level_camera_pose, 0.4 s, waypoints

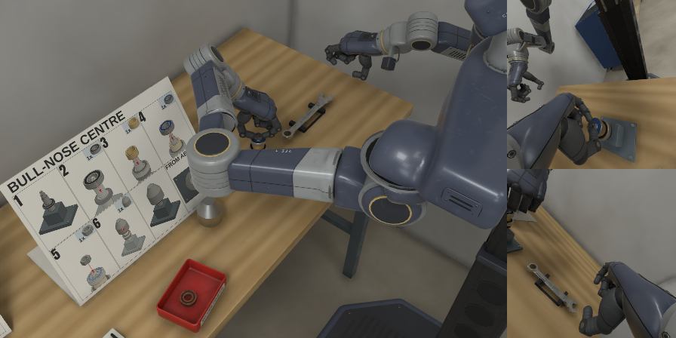R 226 925 1157, -21 96 18, -86 -27 44, 28, tips 16 17 107, 16 77 107, 6 43 74, -10 40 66, -21 39 60. L 12 962 958, 0 100 0, -100 0 -6, 6, tips 18 -31 108, 18 -60 109, 6 -45 63, -10 -43 56, -22 -42 50. Base. Camera 1077, 0 75 67, 100 0 0
R556731539479596518414473544028t500500500i500500500m500500500r500500500l500500500 L503741490500600500400500494006t500500500i500500500m500500500r500500500l500500500 B500500500

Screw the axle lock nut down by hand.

R556731539479596518414473543028t500501500 L503741489500600500428500431019t500509500i499490499m500501506r500502506l501502505 B501500500
